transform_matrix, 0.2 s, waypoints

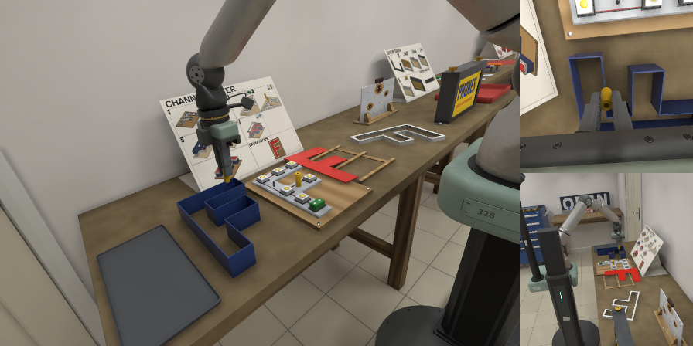R 353 -475 891, 0 0 -100, 1 100 0, 13. Camera 608 34 1148, -51 -73 -44, -78 62 -12
matrix: -1.000 0.007 0.003 0.353 0.007 1.000 0.000 -0.475 -0.003 0.000 -1.000 0.891; gripper: 0.013

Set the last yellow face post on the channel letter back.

matrix: -1.000 0.007 0.001 0.311 0.007 1.000 0.001 -0.464 -0.001 0.001 -1.000 0.891; gripper: 0.000
